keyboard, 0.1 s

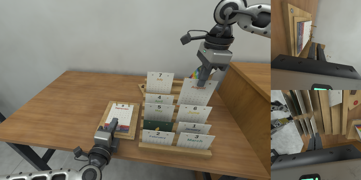R 224 234 357, -3 100 -1, 12 1 99, 1. L -81 400 319, 19 9 98, 3 -100 9, 7. Base. Head -21 37. Camera 475, 0 60 80, 100 0 0

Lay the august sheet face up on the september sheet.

R> d1 r23 s4 j3 x1 L> d7 r17 s9 i5 e3
